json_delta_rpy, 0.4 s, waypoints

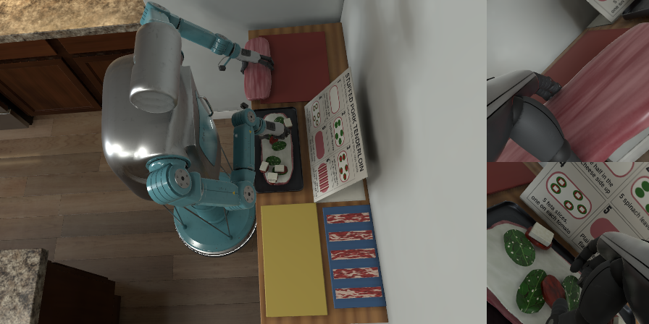R 354 66 911, 0 0 -100, 100 -8 0, 27, tips 16 18 106, 16 77 108, 7 44 74. L 332 430 862, 27 -6 -96, -95 16 -28, 96, tips 16 21 118, 22 -111 121, 2 -107 122. Base. Camera 288 -636 2367, -4 39 -92, 99 -11 -9

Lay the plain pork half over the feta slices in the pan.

{"right": {"position": {"x": -1.1, "y": -0.9, "z": -22.3}, "rotation": {"roll": 0.0, "pitch": 0.0, "yaw": -2.5}, "thumb": {"thumb_x": 0.6, "thumb_y": -0.5, "thumb_z": 0.7}, "index": {"index_x": 0.0, "index_y": 0.1, "index_z": 0.0}, "middle": {"middle_x": 0.0, "middle_y": 0.0, "middle_z": 0.1}}, "left": {"position": {"x": -0.2, "y": -0.1, "z": 2.2}, "rotation": {"roll": 0.1, "pitch": 0.1, "yaw": 0.0}, "thumb": {"thumb_x": -1.4, "thumb_y": -4.1, "thumb_z": 2.2}, "index": {"index_x": 0.3, "index_y": 3.3, "index_z": 1.2}, "middle": {"middle_x": 0.6, "middle_y": 11.9, "middle_z": 1.2}}, "base": {"forward": -0.3, "left": -0.6, "turn_left": 0.0}}
